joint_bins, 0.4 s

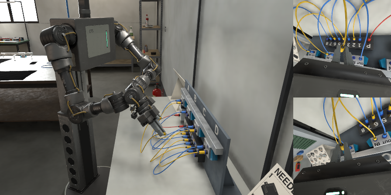R joints 16 5 -4 103 -13 -77 19, 626 -251 226, 66 0 -75, 0 100 0, 12. L joints 48 8 -95 96 4 -89 91, 520 -26 178, 73 1 -68, -1 100 0, 12. Torso joints 931. Base. Camera 925 -1058 731, -39 85 -37, 91 42 0

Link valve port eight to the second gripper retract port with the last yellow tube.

126 125 134 132 123 126 125 0 130 128 125 130 129 125 130 0 128 177 130 144
